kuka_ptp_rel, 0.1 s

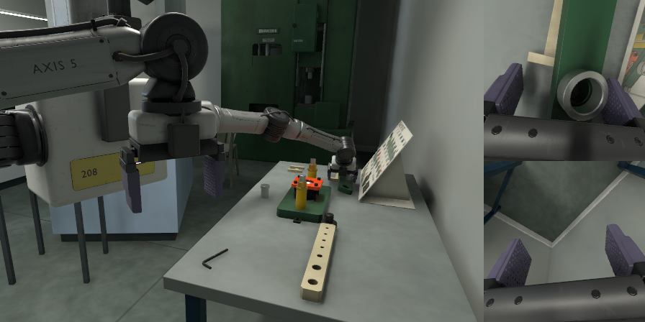R joints 107 33 -86 99 106 -100 86, 504 -125 1139, 0 0 -100, 30 96 0, 94. L joints 37 84 -66 36 76 -59 -100, 213 951 854, -25 49 -84, 89 45 0, 94. Torso joints 292. Base. Camera 842 -364 1288, -66 71 -26, 73 68 1

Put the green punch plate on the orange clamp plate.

L: PTP_REL {A1 -0.77, A2 1.05, A3 -0.34, A4 1.73, A5 0.60, A6 0.23, A7 0.95}
